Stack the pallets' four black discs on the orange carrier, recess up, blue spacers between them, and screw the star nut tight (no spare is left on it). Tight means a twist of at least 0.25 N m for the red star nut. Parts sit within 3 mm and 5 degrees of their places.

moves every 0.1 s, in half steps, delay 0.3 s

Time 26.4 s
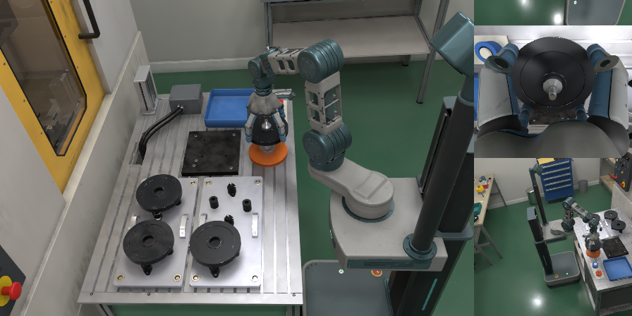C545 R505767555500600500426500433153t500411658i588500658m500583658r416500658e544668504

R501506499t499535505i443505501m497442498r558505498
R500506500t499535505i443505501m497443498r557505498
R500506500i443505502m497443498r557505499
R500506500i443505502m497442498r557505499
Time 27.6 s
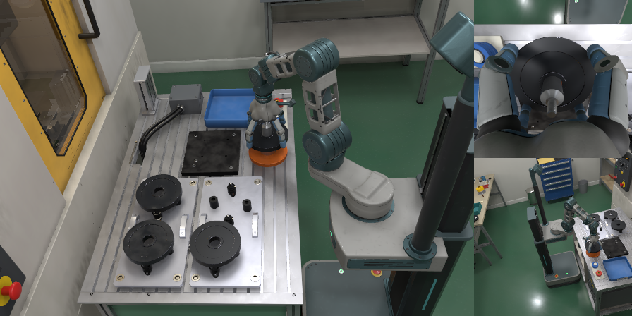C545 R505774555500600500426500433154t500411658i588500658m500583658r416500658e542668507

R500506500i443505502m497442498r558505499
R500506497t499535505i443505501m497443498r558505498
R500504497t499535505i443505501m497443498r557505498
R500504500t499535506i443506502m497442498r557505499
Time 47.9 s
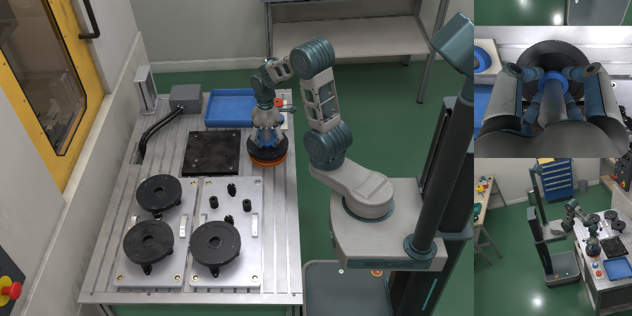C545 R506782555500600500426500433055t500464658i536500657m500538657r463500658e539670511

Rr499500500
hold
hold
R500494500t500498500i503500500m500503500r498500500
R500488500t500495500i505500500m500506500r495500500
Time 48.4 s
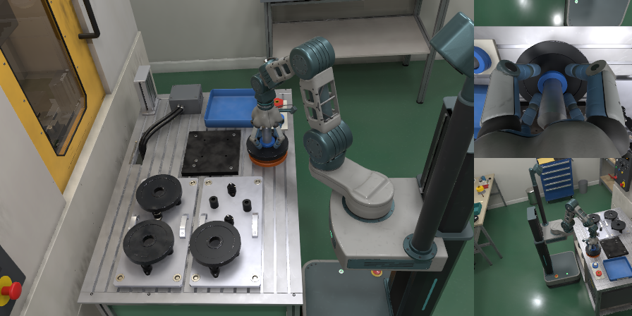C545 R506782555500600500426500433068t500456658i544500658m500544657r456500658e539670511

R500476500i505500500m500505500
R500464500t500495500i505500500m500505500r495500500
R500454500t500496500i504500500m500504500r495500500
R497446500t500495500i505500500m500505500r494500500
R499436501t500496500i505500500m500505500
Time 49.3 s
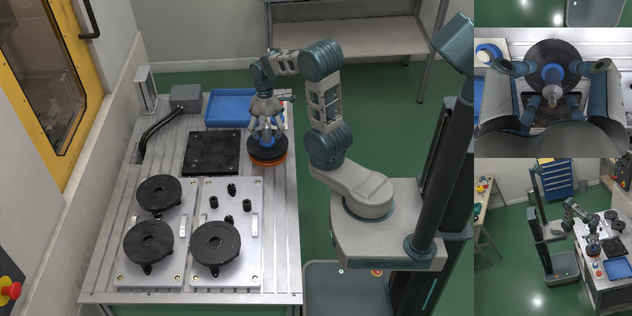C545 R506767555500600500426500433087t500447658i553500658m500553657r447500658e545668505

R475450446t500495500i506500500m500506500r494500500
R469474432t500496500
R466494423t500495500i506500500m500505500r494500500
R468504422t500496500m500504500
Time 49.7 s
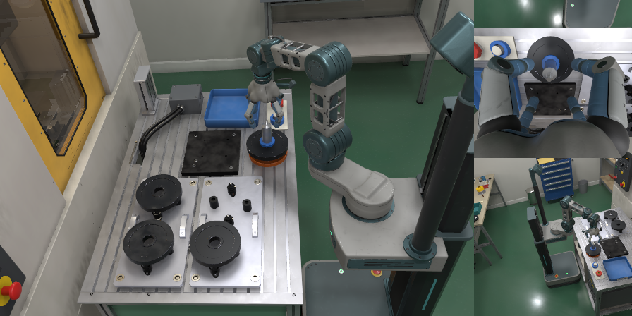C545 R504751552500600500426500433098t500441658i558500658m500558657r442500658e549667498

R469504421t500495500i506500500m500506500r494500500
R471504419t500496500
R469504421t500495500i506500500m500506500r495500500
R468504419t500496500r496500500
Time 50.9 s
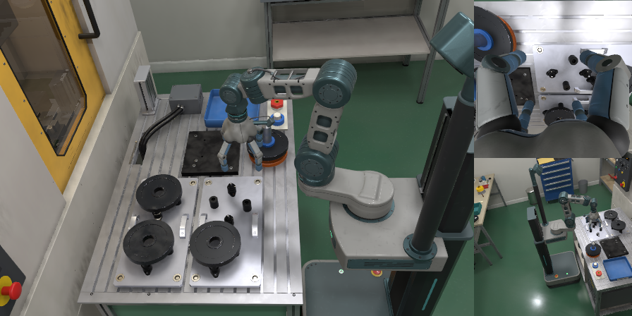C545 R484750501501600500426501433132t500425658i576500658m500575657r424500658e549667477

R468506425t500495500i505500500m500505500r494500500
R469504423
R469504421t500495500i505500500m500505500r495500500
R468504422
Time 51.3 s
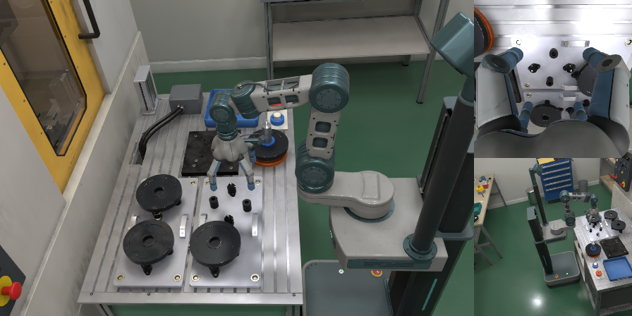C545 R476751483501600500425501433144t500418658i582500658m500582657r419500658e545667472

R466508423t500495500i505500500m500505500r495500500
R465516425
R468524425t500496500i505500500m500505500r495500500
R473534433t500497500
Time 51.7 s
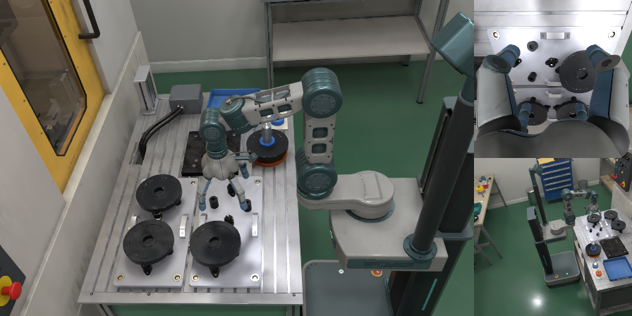C545 R470752467501600500426501433156t500412658i587500658m500587657r413500658e538667467

R479542445t500495498i505500498m500505499r495500498
R483546460
R487548473t500495497i505500497m500505497r495500497
R493546484m500504498r496500498
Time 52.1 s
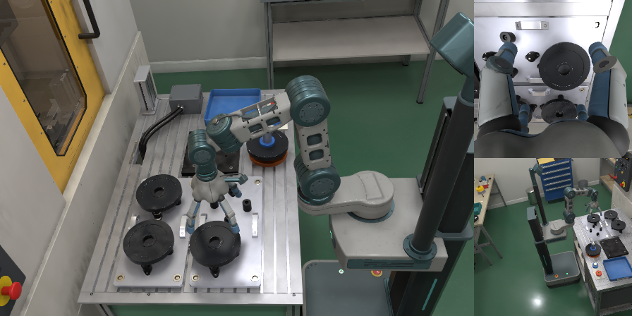C545 R463758451501600500426501433160t500407658i593500658m500593657r408500658e529668461

R497538494t500495497i505500497m500506497r494500497
R500526497i504500498m500504498
R500516500r497500498
R500508500
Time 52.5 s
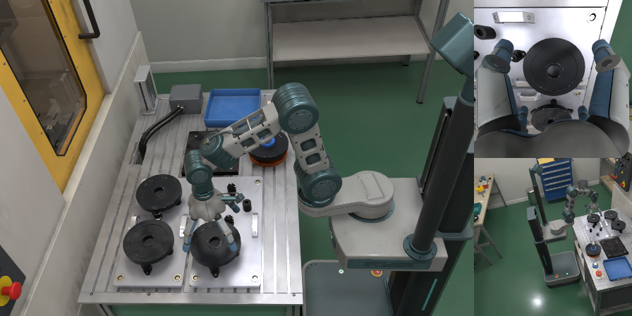C545 R460768444501600500426501433160t500402655i598500655m500598655r403500655e522669457

hold
hold
hold
R500506500i499500500m500499500r501500500
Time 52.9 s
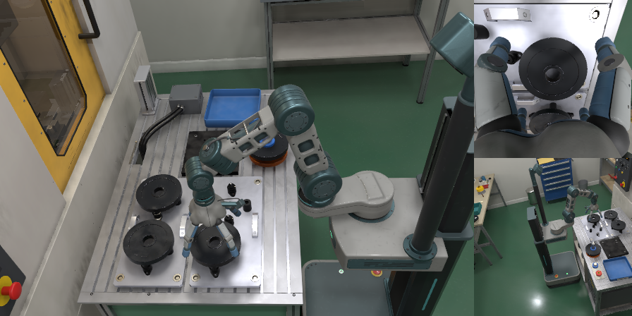C545 R460772444500600500426500433160t500399653i601500653m500601653r399500653e520670457

R501512499i498500501m500498501
R503518500t500503501i493500503m500492503r506500502
R503522500t500502502i499500501m500499501r501500502
R501524501t500502501i496500502m500496502r502500501
R501524501t500501501i501500500m500502500r499500501
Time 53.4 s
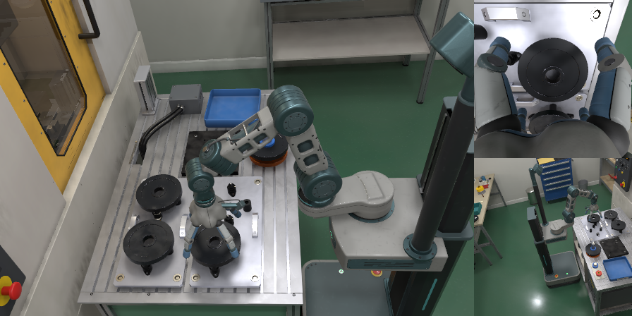C545 R460774444500600500426500433160t500399653i600500654m500600654r400500653e520670456

R501526501
R500524500t500499500i501500500m500501500
R500520500t500501501r501500500
R500516500
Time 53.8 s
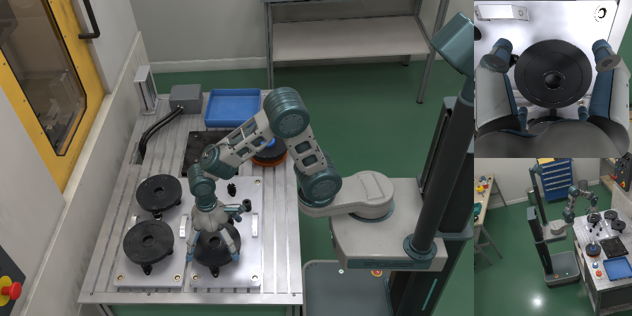C545 R461779444500600500426500433160t500401654i597500655m500598655r401500655e517671456

hold
hold
hold
Rt500507502i493500502m500492502r504500502
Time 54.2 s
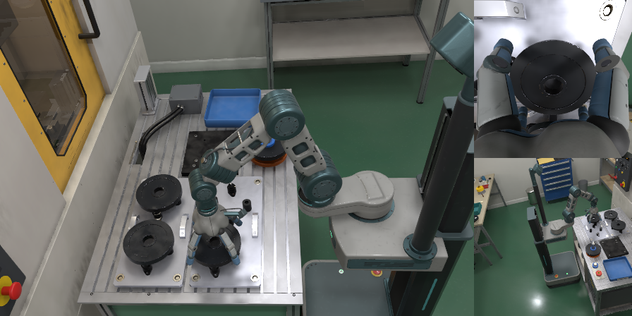C545 R460783444500600500426500433160t500402655i598500655m500598655r402500655e515672455

hold
Rt500505502i495500502m500495502
Rt500506501i493500501m500494501r503500502
Rt500505500m500494500r504500501
Ri495500500m500499500r506500501
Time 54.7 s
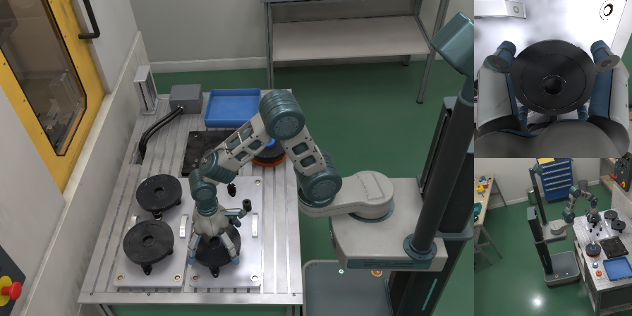C545 R460783444500600500426500433160t500408657i593500657m500592657r404500656e514672455

Rt500498500i501500500m500501500r505500500
Rr502500500
Rt500515503i479500505m500477505r518500505
R500500500t500530504i456500505m500456505r540500507
Rt500540502i440500499m500439500r558500502
Ri441500499
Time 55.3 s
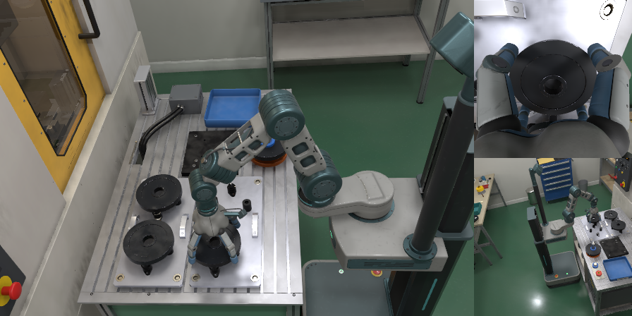C545 R460783444500600500426500433160t500410657i590500657m500591657r410500657e515672455

Rr557500502
hold
hold
R500498500
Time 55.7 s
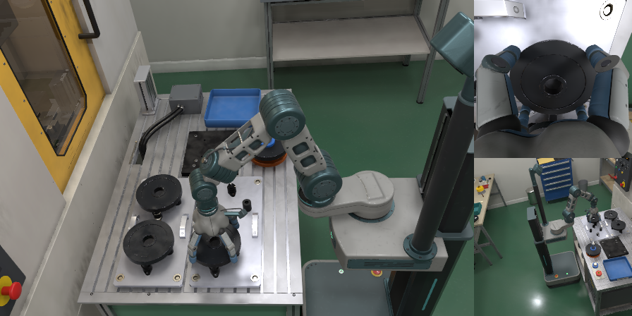C545 R460783444500600500426500433154t500415658i586500658m500588658r413500659e515672455

R499492499
R499484499
R499472499
R501460499
R503448500
R503442503
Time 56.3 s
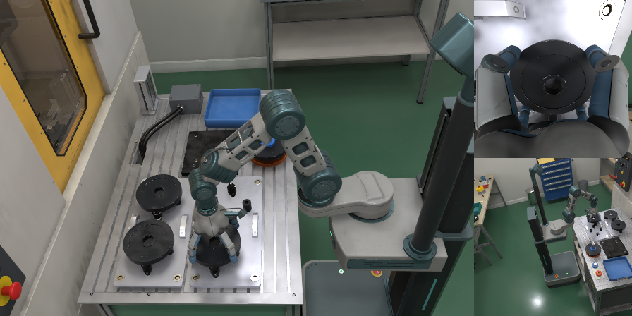C545 R460782444500600500426500433154t500415658i586500658m500588658r413500659e515672455

R504440507
R507442516e534490506
R511442526
R518450538
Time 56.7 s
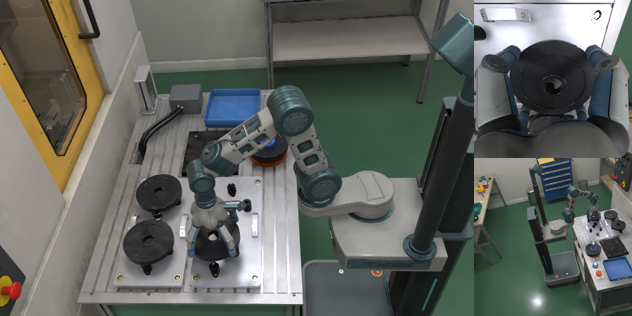C545 R461773444500600500426500433154t500415658i586500658m500588658r413500659e521670457

R522460551t500538503i442501499m499441500r556501502
R525472560500500500500i442501499m499441500r556501502
R525480562i442501499m499441500r556501502
R528482562i442501499m499441500r556501502
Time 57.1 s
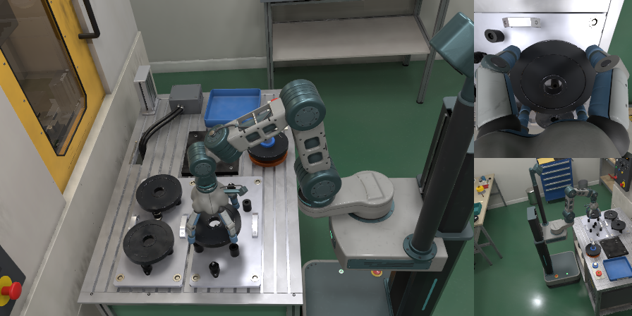C545 R463762449500600500426500433154t500415658i586500658m500588658r413500659e528668459

R527482561i442502499m499441500r556502502
R525482560i442502499m499441500r556502502
R525482560i442502499m499441500r556502502
R525482562i442502499m499441500r556502502
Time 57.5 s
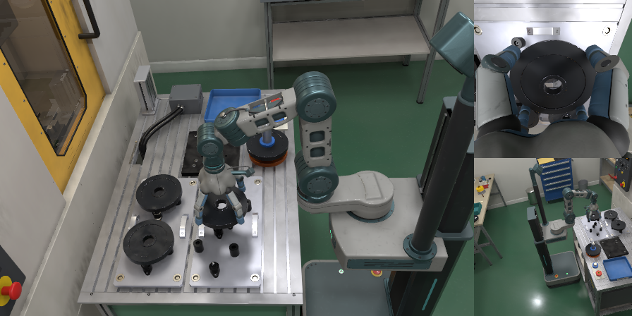C545 R468758462500600500426500433154t500415658i586500658m500588658r413500659e536667465

R525480562i442502499m499441500r556502502
R524480561i442502499m499441500r556502502
R521482561i442502499m498441500r556502502
R522482562i442502499m498441500r556502502
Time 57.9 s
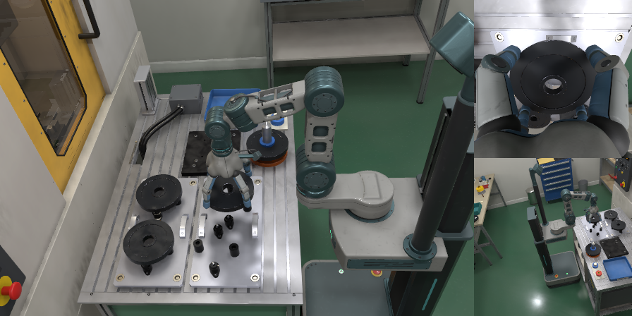C545 R474755475500600500426500433154t500415658i586500658m500588658r413500659e542667469

R525482562i442502499m498441500r556502502
R528482560i442502499m498441500r556502502
R528482557i442502499m498441500r556502502
R527482558i442502499m498441500r556502502
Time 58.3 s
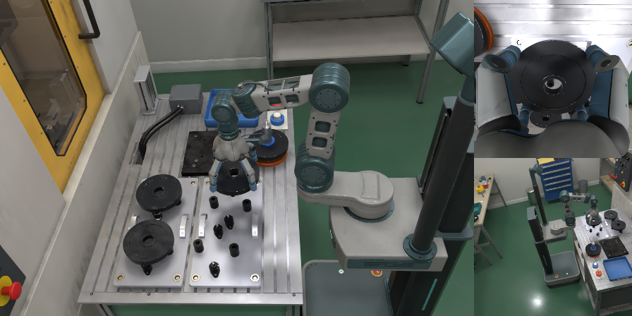C545 R479752489500600499426500433154t500415658i586500658m500588658r413500659e546667473

R525482560i442502499m498441500r555503502
R525484562i442503499m498441500r555503502
R527484564t500539503i442503499m498441500r555503502
R527484564i442503499m498441500r555503502
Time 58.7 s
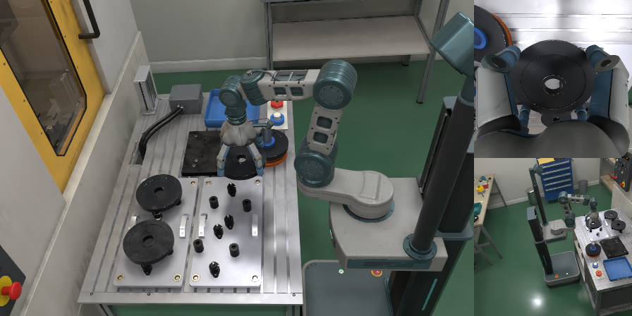C545 R484750501500600499426500433154t500415658i586500658m500588658r413500659e550667476

R524486564i442503499m498441500r555503502
R524488561i443503499m498441500r555503502
R525490560i443503499m498441500r555503502
R527490561i443503499m498441500r555503502
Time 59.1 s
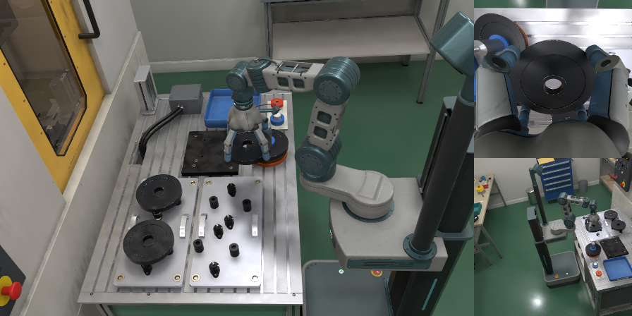C545 R490747515500600499426500433154t500415658i586500658m500588658r413500659e551667480

R528492562i443503499m498441500r555503502
R527494561i443503499m498441500r555503502
R527496558i443503499m497441500r555503502
R527496558i443503499m497441500r555503502
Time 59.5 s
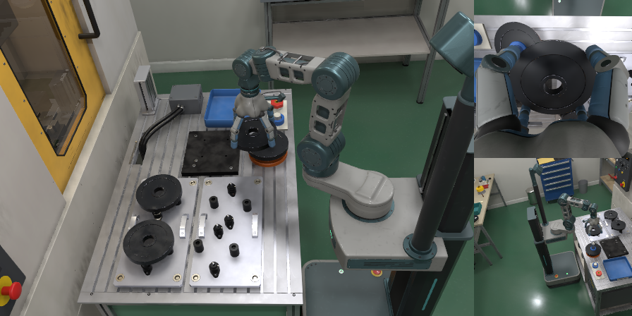C545 R495746529500600499426500433154t500415658i586500658m500588658r413500659e551667485

R525496557i443503499m497441500r555503502
R524496555i443503499m497441500r555504502
R521498550i443503499m497441500r555504502
R518506538i443503499m497441500r555504502
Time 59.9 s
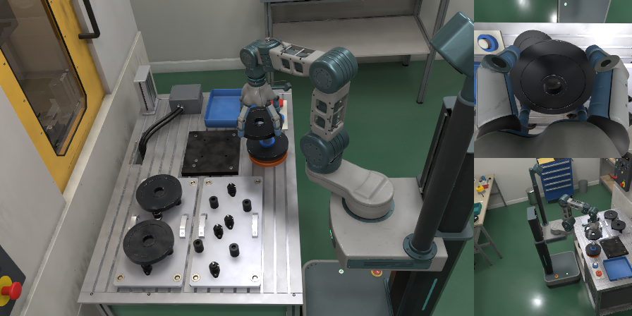C545 R501746542500600499426500433154t500415658i586500658m500588658r413500659e551667492

R514514528i443504499m497441500r555504502
R508518517i443504499m497441500r555504502
R506518509i443504499m497441500r555504502
R503510503i443504499m497441500r555504502
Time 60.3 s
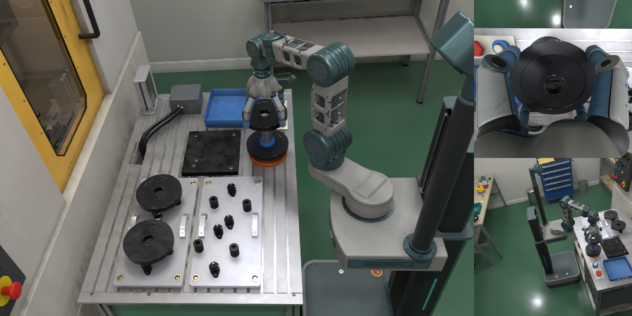C545 R505747553500600499426500433154t500415658i586500658m500588658r413500659e550667498

R500502500i443504499m497441500r555504502
R499498499i443504499m497441500r555504502
Ri443504499m497441500r555504502
Ri443504499m497441500r555504502
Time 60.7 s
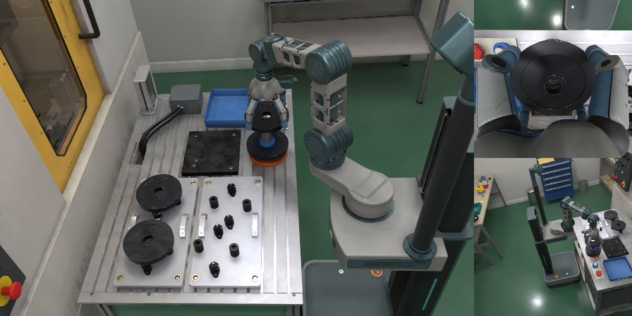C545 R507752555500600499426500433154t500415658i586500658m500588658r413500659e549667501

Ri443504500m497441500r555504502
Ri443504500m497441500r555504502
Ri443504500m497441500r555504502
R501496499i444504500m497441500r555504502
R501502499i444504500m497441500r555504502
R499506499i444504500m497441500r555504502
R499506499i444504500m497441500r555504502
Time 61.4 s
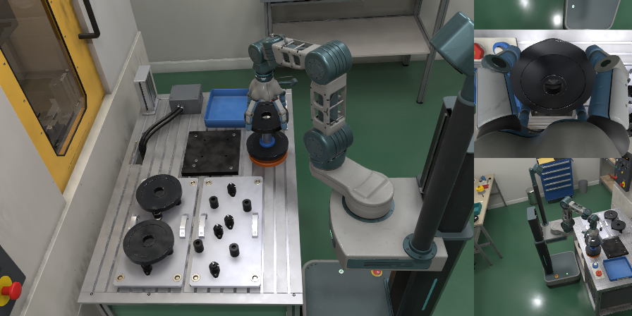C545 R506753555500600500426500433154t500415658i586500658m500588658r413500659e549667501

R499504499i444504500m497441500r555504502
R500504500i444504500m497441500r555504502
R500504500i444504500m497441500r555504502
R500506500i444504500m497441500r555504502
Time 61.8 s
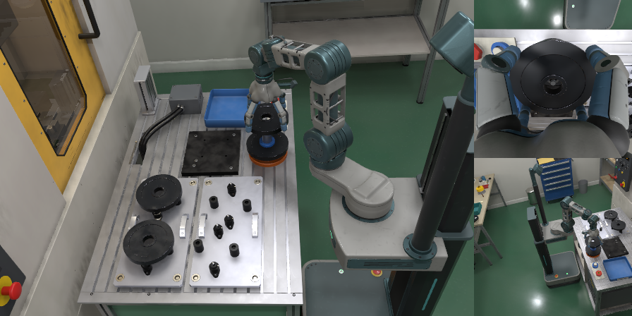C545 R506755555500600500426500433154t500415658i586500658m500588658r413500659e548667501

R500506500i444504500m497441500r555504502
R500506500i444504500m497441500r555505502
R500504500i444504500m497441500r555505502
R500504500i444504500m497441500r555505502
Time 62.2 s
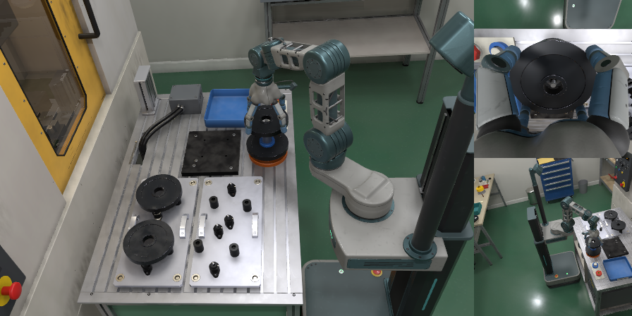C545 R506757555500600500426500433154t500415658i586500658m500588658r413500659e548667502

R501506499t499539503i444505500m496441500r555505502
R501506499t499539503i444505500m496441500r555505502
R501504499t499539503i444505500m496441500r555505502
R500504500t499539503i444505500m496441500r555505502
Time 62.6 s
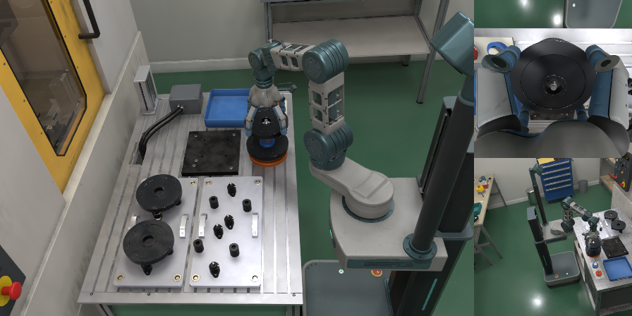C545 R506760555500600500426500433154t500415658i586500658m500588658r413500659e547667503

R500506500t499539503i444505500m496441500r555505502
R500506500t499539503i445505500m496441500r555505502
R499504499t499539503i445505500m496441500r555505502
R499504499t499539503i445505500m496441500r555505502
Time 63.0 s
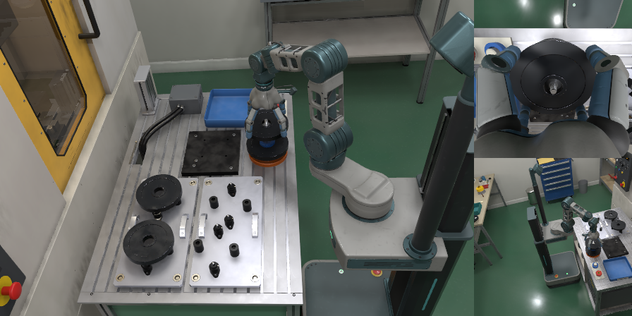C545 R506762555500600500426500433154t500415658i586500658m500588658r413500659e546667503

R500506500t499539503i445505500m496441500r555505502
R500506500t499539503i445505500m496441500r555505502
R500506500t499539503i445505500m496441500r555505502
R500506500t499539503i445505500m496441500r555505502
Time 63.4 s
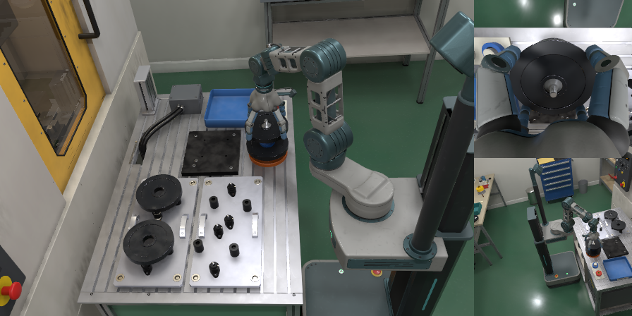C545 R506764555500600500426500433154t500415658i586500658m500588658r413500659e546667504

R500506500t499539503i445505500m496441500r555505502
R500506500t499539503i445505500m496441500r555505502
R501504499t499539503i445505500m496441500r555505502
R501504499t499539503i445505500m496441500r555505502
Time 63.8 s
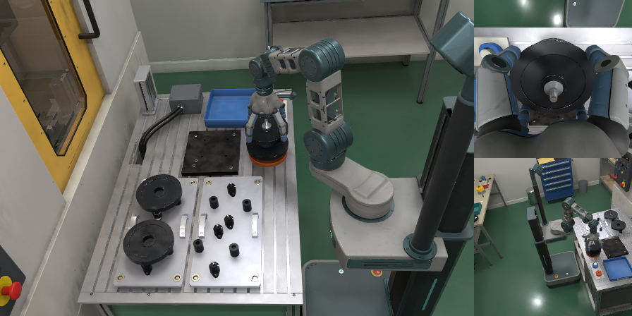C545 R506767555500600500426500433154t500415658i586500658m500588658r413500659e545668505

R501506499t499539503i445505500m496441500r555505502
R501506499t499539503i445505500m496441500r555505502
R500506500t499539503i445505500m496441500r555505502
R500504500t499539503i445505500m496441500r555505502
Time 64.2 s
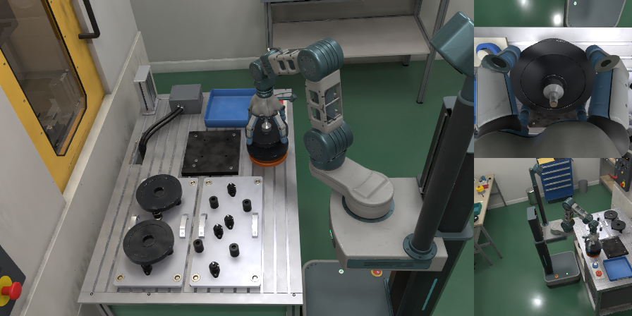C545 R506769555500600500426500433154t500415658i586500658m500588658r413500659e544668506

R501504499t499539503i445505500m496441500r555506502
R501504499t499539503i445505500m496441500r555506502
R501504499t499539503i445505500m496441500r555506502
R501506499t499539503i445506500m496441500r555506502
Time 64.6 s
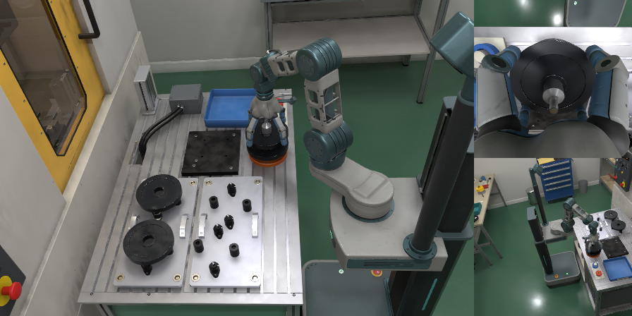C545 R506772555500600500426500433154t500415658i586500658m500588658r413500659e543668507

R501506499t499539503i446506500m496441500r555506502
R501506499t499539503i446506500m496441500r555506502
R500504500t499539503i446506500m496441500r555506502
R500504500t499539503i446506500m496441500r555506502
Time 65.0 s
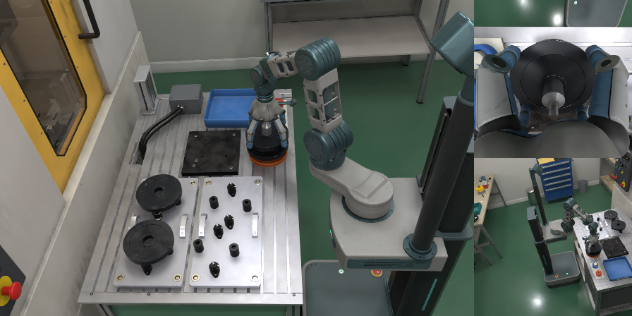C545 R506774555500600500426500433154t500415658i586500658m500588658r413500659e543668508

R500502500t499539503i446506500m496441500r555506502
Rt499539503i446506500m496441500r555506502
R501496499t499539503i446506500m496441500r555506502
R501496499t499539503i446506500m496441500r555506502
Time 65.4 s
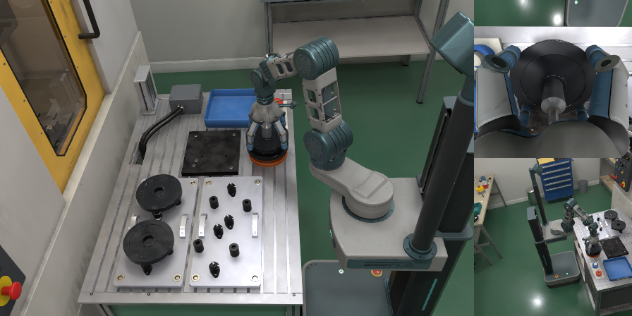C545 R506777555500600500426500433154t500415658i586500658m500588658r413500659e542669509

R500498500t499539503i446506500m496441500r555506502
Rt499539503i446506500m496441500r555506502
R500496500t499539503i446506500m496441500r555506502
R501496499t499539503i446506500m495441500r555506502
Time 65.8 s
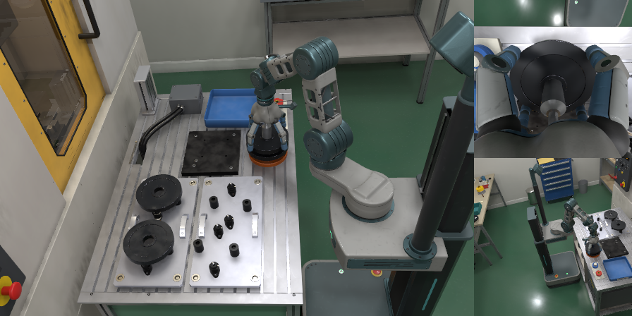C545 R506778555500600500426500433154t500415658i586500658m500588658r413500659e542669510

R501498499t499539503i446506500m495441500r555506502
Rt499539503i446506500m495441500r554506502
R500496500t499539503i446506500m495441500r554506502
R500498500t499539503i446506500m495441500r554506502
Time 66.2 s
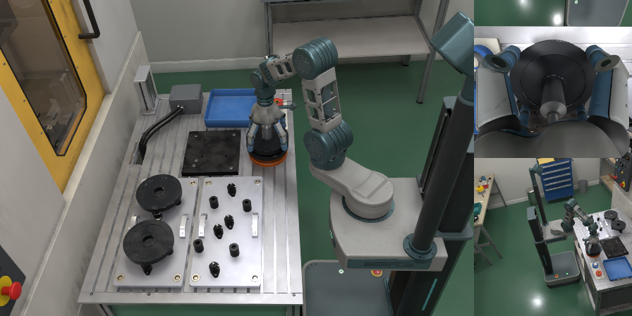C545 R506778555500600500426500433154t500415658i586500658m500588658r413500659e541669510

Rt499539503i446506500m495441500r554506502
R500500500t499539503i446506500m495441500r554506502
Rt499539503i446506500m495441500r554506502
R500494500t499539503i446506500m495441500r554507502
Rt499539503i446506500m495441500r554507502
Rt499539503i447506500m495441500r554507502
Rt499539503i447507500m495441500r554507502
Rt499539503i447507501m495441500r554507502
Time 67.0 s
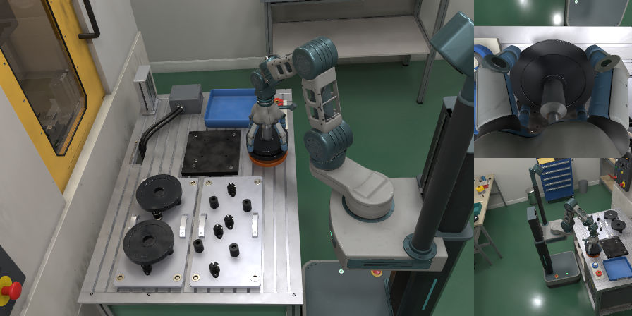C545 R506778555500600500426500433154t500415658i586500658m500588658r413500659e541669510

Rt499539503i447507501m495441500r554507502
R500500500t499527504i462504504m496458504r538504505
Rt500508502i489501503m499488503r511501503
Rt500499500i501500500m500501500r499500500
Rt500497500i503500500m500503500r497500500
Rt500494500i504500500m500505500r495500499
Rt500492499i507500499m500507498r492500497
Ri505500499m500504499r494500498
Rt500498500m500501500r499500500
hold
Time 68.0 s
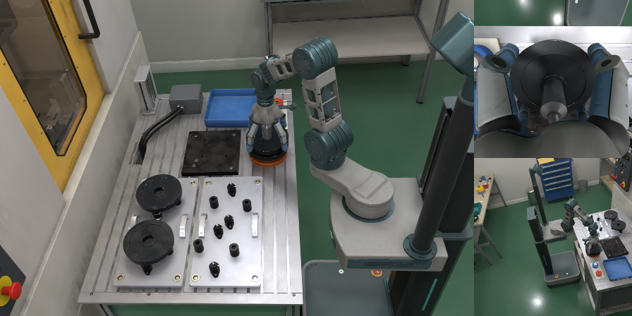C545 R506778555500600500426500433160t500410657i590500657m500592657r409500658e541669510

hold
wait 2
R500494500
R501488499
R500478500
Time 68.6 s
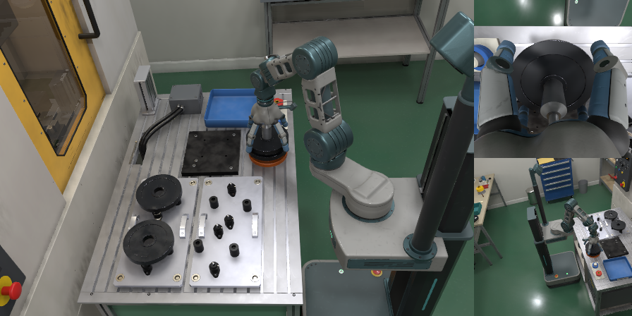C545 R506778555500600500426500433160t500405657i595500657m500595657r405500657e541669510

R500468500t500504501i496500501m500496501r503500501
R499460501t500508503i491500503m500489504r510500504
R499452501t500505500i497500500m500495500r505500500
R500444506t500503499i496500500m500497499r503500499
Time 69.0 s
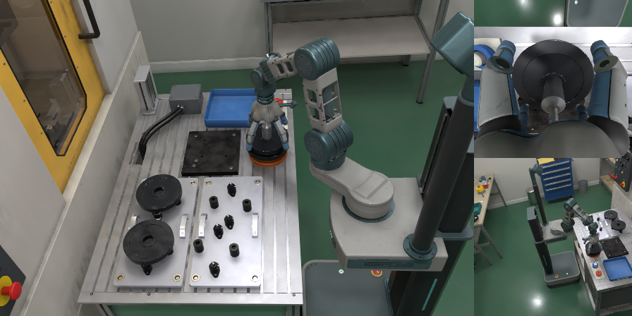C545 R506775555500600500426500433160t500405657i595500657m500595657r405500657e542669509

R501442513t500502498i497500499m500499498r501500498
R506444523t500504499i496500499m500497499r503500499
R510450533t500505501i494500502m500493502r506500502
R513460544t500516503i476500504m500475504r525500504
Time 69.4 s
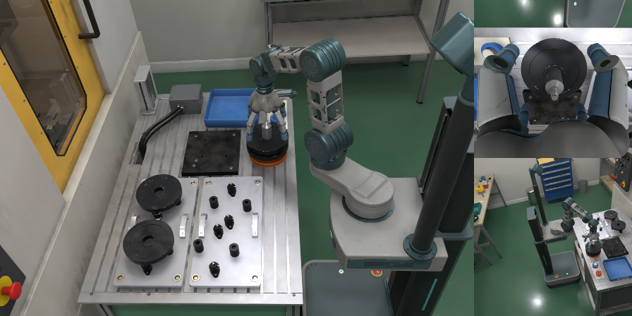C545 R506764556500600500426500433157t500412658i589500658m500588658r412500658e545668505

R515470552t500505500i495500500m500496500r504500500
R517482557t500502499i501500498m500501498
R518490558t500500498i505500497m500505497r495500497
R517496559t500503499i499500498m500499498
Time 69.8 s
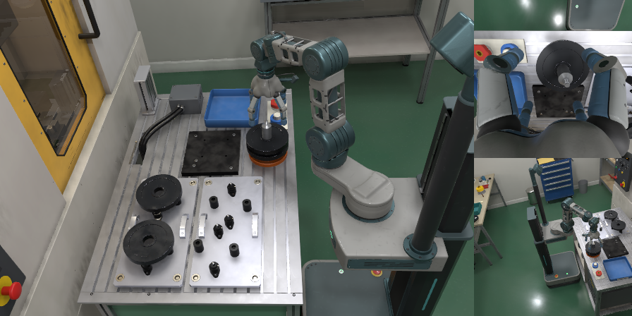C545 R508754564500600500426500433131t500424659i574500660m500574660r426500661e547668506

R514500559t500504500m500497499r508500499
R515502561t500505500i495500500m500495500r504500500
R517502559t500506500i494500500m500494500r504500500
R515510558t500505500i494500500m500494500r505500500
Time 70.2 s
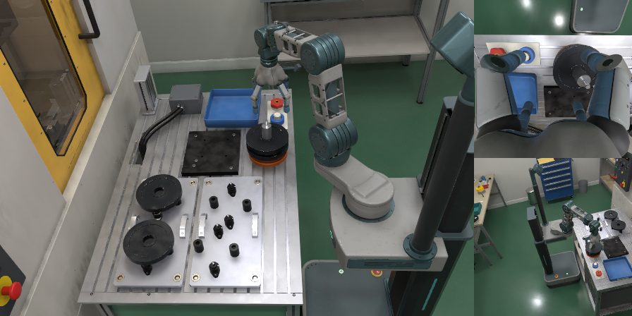C545 R512752577500600499426500433132t500425657i577500657m500577657r422500658e547669515

R512520558t500505500i494500500m500495500r510500500
R511532551t500505500i494500500m500494500r504500500
R511544542t500505500i494500500m500494500r504500500
R507552530t500505500i494500500m500494500r504500500
